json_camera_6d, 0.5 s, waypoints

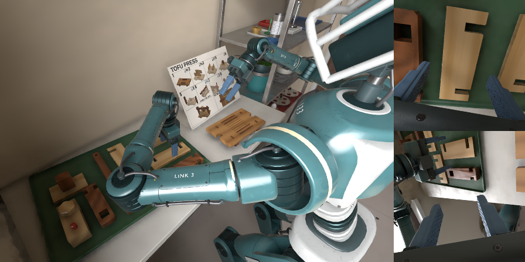R 108 -135 768, -55 83 8, 50 25 83, 50. L -109 57 797, -3 73 68, -56 -58 59, 82. Base. Camera 1448, 3 -76 -64
{"right": {"position": [0.108, -0.135, 0.768], "rotation": [-0.668, -0.497, 0.554, 0.502, 0.249, 0.828], "gripper": 0.050}, "left": {"position": [-0.109, 0.057, 0.797], "rotation": [-0.827, 0.366, -0.427, -0.561, -0.577, 0.593], "gripper": 0.082}, "base": [0.000, 0.000, 0.000]}

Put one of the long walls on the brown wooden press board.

{"right": {"position": [0.108, -0.135, 0.768], "rotation": [-0.668, -0.498, 0.553, 0.501, 0.249, 0.829], "gripper": 0.050}, "left": {"position": [-0.110, 0.094, 0.833], "rotation": [-0.774, 0.389, -0.499, -0.632, -0.516, 0.579], "gripper": 0.082}, "base": [0.000, 0.000, 0.000]}
